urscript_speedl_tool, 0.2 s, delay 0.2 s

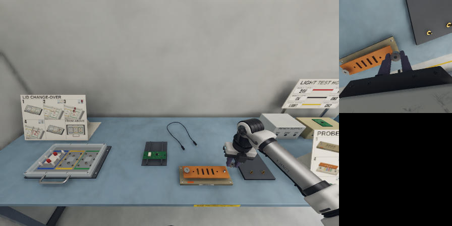R 294 517 327, 1 100 0, 99 -1 -16, 25. Base. Camera 610, 0 57 82, 100 0 0

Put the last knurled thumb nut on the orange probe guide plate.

speedl(in_tool([-0.004, -0.026, 0.031, -0.04, -0.01, -0.17]), a=5)
rq_move(224)
set_base([0.000, 0.000, 0.00])
